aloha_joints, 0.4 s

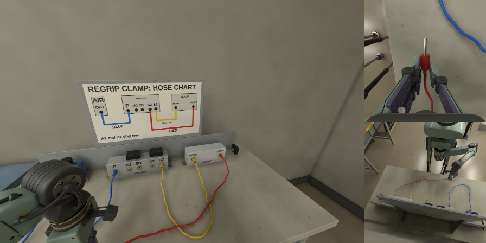R joints -106 104 65 135 -118 -97 -125, 475 168 66, 0 0 -100, 100 1 0, 14. Torso joints 580. Base. Camera 246 -22 500, 91 -22 -35, -24 -97 0
[-1.847, 1.812, 1.127, 2.353, -2.057, -1.693, -2.174, 0.12, 0.580, 0.000, 0.000, 0.000]

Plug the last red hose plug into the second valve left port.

[-1.574, 1.840, 1.098, 2.213, -2.078, -1.764, -1.873, 0.00, 0.580, 0.000, 0.000, 0.000]
